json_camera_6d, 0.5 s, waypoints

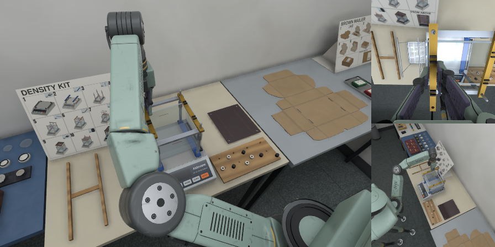R -132 -47 608, -1 65 76, 92 -30 27, 14. Base. Camera 1542, 1 -65 -76
{"arm": {"position": [-0.132, -0.047, 0.608], "rotation": [-0.402, -0.695, 0.595, 0.915, -0.296, 0.273], "gripper": 0.014}, "base": [0.000, 0.000, 0.000]}

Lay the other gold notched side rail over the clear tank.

{"arm": {"position": [-0.130, -0.043, 0.616], "rotation": [-0.402, -0.698, 0.593, 0.915, -0.300, 0.268], "gripper": 0.000}, "base": [0.000, 0.000, 0.000]}
